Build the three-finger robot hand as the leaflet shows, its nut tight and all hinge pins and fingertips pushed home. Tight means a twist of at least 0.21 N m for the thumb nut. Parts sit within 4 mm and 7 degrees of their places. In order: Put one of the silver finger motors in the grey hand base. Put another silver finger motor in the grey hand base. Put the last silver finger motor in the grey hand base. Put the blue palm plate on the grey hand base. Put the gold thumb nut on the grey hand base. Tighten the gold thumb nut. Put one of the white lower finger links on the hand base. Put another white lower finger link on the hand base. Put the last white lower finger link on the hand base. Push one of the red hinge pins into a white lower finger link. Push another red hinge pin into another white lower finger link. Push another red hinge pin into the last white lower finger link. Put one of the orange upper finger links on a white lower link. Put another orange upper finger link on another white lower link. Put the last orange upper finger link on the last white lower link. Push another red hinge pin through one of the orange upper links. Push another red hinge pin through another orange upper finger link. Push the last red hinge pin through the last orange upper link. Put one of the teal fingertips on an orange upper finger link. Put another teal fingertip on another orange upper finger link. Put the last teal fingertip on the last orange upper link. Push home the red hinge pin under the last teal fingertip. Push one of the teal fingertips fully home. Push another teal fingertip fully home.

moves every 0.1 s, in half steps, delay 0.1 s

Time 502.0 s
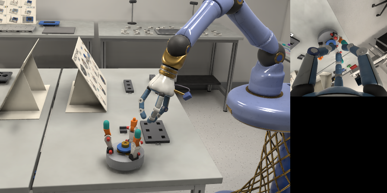C523 R508625501468592477426460446020t500482647i515509647m484509647e579540574

hold
R498500501
hold
hold
hold
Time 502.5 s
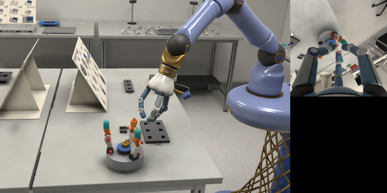C523 R507625501468592477426460446020t500482647i515509647m484509647e578540574

B502502500
B508509500
B514515500
B515516500
B509509500
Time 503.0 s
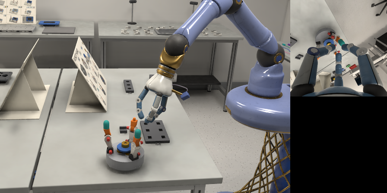C523 R504625496468592477426460446020t500482647i515509647m484509647e575540568

hold
hold
hold
hold
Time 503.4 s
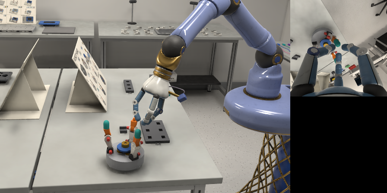C523 R503625495468592477426460446020t500482647i515509647m484509647e574540568

R505500520499504498500t500495500i505503500m496502500
R509498542497510495500t500494500i506503500m495503500
R511496566498516492500i505503500
R515496584497522490500
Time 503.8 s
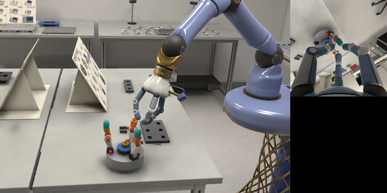C523 R504625501469592477422461450029t500477647i519511647m481511646e576536572

R521496604496526489500
R525498623495530484500
R526500629497532483500
R525504632497532483500
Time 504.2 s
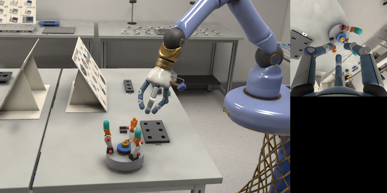C523 R508625523472594479411467468032t500476647i521512647m479512647e583528584

R527504631498534485500
R528504632498534485500
R527502631498534485500
R525500632498534485500
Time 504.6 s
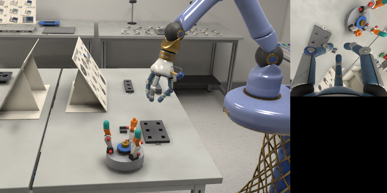C523 R513626551477596483403475491032t500476647i521512647m479512647e591522595

R523502631499532487500e528488546
R521506632499534487500
R524508633499534487500
R524508630500534488500
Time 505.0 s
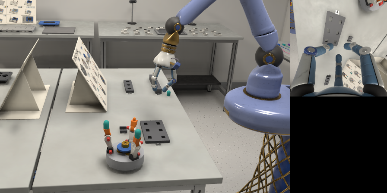C523 R518627579482597486402485515032t500476647i521512647m479512647e596520604

R526510629502534487500
R524514630502534487500
R523518628503534489500
R523520628503534489500
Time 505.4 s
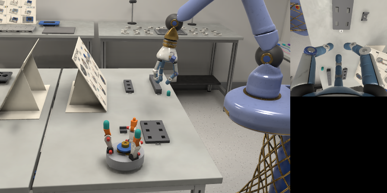C523 R523629607488599490408492539032t500476647i521512647m479512647e598520610

R526520629503536489500
R525524627504536491500
R527530626504534491500
R525534623504534491500e483528550
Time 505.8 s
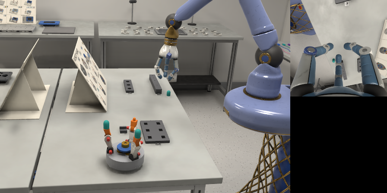C523 R528634634492600494421498561032t500476647i521512647m479512647e595524618

R525540623505534492500
R524548618505532492500
R525562611506528494500
R522576599506524494500
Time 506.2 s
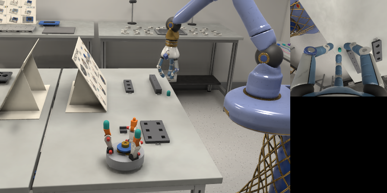C523 R534643660498600497437501578032t500476647i521512647m479512647e591532630

R516578570505516497500
R510572543
R502556520503502501500
R500542507
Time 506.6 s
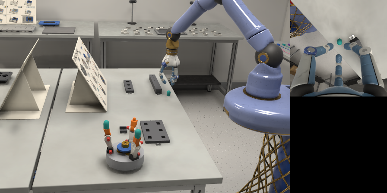C523 R537659673500600498445501583032t500476647i521512647m479512647e585542638

R497524499
R499510498
hold
hold
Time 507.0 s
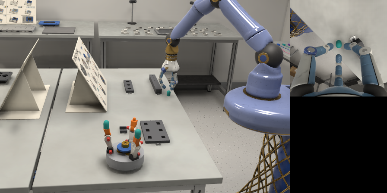C523 R537663674500600499445501584032t500476647i521512647m479512647e584544639

hold
R500518500
R500536500
R500540500
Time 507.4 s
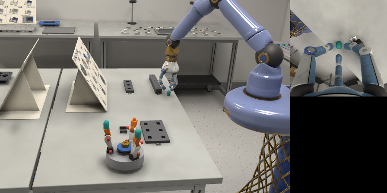C523 R537667674500600499445501584032t500476647i521512647m479512647e583546640

R500532500
R500518500
R500510500
hold
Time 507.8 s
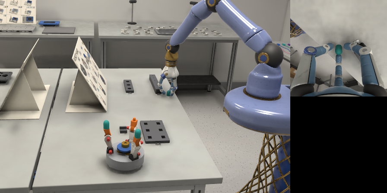C523 R537672674500600499445501584032t500476647i521512647m479512647e581549641

hold
R500500500
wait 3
Rt500506500i495497500m505497500
Rt500511500i490494500m510494500
Rt500505500i496498500m504498500
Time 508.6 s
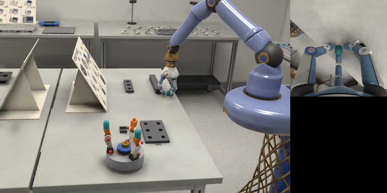C523 R537672674500600499445500584023t500481647i517510647m483510647e581549641

Rt500506498i492495497m507496497
Rt500510495i486492492m514492492
Rt500516492i479488487m520488488
R499488498
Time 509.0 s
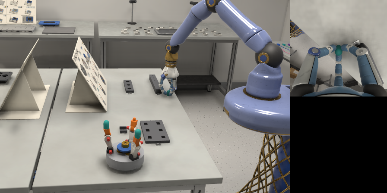C523 R537672674500600499445500584014t500485646i513507646m487507646e581549641

R498470497m519490489
R497446488i482489489
R491428473500502500500
R484420449e522446459
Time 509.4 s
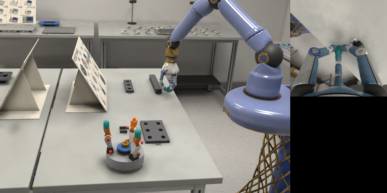C523 R536662671499600500446500584014t500485646i513507646m487507645e584542636

R478418425499504498500
R473422409499504498500
R468430396500504500500
R466440390500506500500
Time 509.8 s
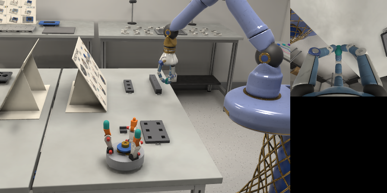C523 R531646653499600500448499585014t500485646i513507646m487507645e587531624

R469450386497506499500
R469456383497506499500
R467460380
R466464378499504498500
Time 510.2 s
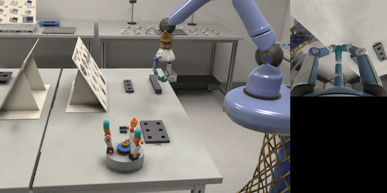C523 R524636629499600500451500587014t500485646i513507646m487507645e588526611

R466468378499506498500
R467470380500506500500
R468470381498506501500
R464472377498506501500
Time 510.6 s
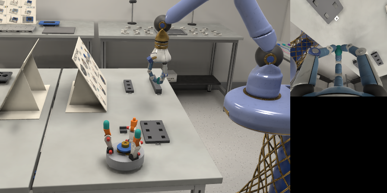C523 R517630604499600500455500589014t500485646i513507646m487507645e587524600

R461476377
R461480377499504498500e473518463
R464484377499506498500
R466488378498506501500
